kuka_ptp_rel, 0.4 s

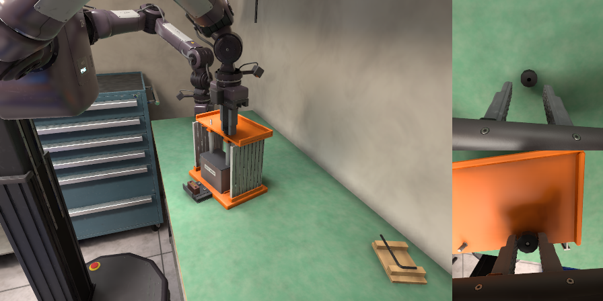R joints 125 20 -128 99 -61 28 -38, 497 -102 1035, 0 0 -100, 40 -92 0, 27. L joints 97 49 -120 103 -64 -1 126, 458 249 881, 0 0 -100, 27 96 0, 40. Torso joints 772. Base. Camera 373 -787 1329, 15 87 -46, 99 -17 0

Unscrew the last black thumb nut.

R: PTP_REL {A1 -0.09, A2 -0.16, A3 -0.08, A4 -0.36, A5 -0.19, A6 0.22, A7 -48.04}
R: GRIP(21.3)
L: PTP_REL {A1 -0.03, A2 -0.06, A3 0.00, A4 -0.04, A5 0.01, A6 -0.01, A7 0.02}
